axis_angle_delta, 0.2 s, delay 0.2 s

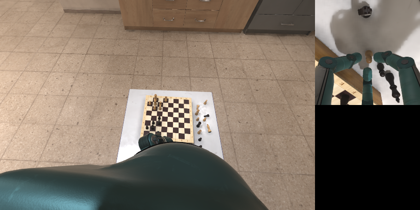R 290 61 437, 0 0 -100, -59 81 0, 26, tips 0 -21 152, 19 11 152, -19 11 152. Camera 94 23 1264, 48 17 -86, 34 -94 0

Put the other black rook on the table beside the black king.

position: 2.6 1.9 4.2; rotation: 0.00 0.00 1.00 12.4; gripper: 2.6; thumb: 0.0 0.0 0.0; index: 0.0 0.0 0.0; middle: 0.0 0.0 0.0
